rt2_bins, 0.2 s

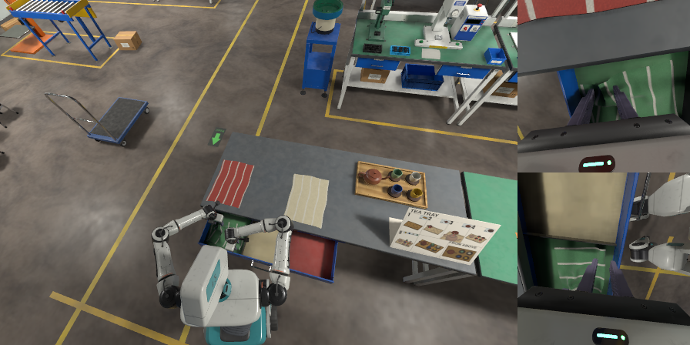R 347 3 799, 2 5 -100, -94 33 0, 30. L 526 144 723, 4 -1 -100, -30 -95 0, 45. Base. Camera -20 -254 2284, 52 6 -85, -2 -100 -8

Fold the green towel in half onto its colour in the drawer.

0 128 128 128 128 128 128 196 126 127 141 128 128 128 164 128 128 128
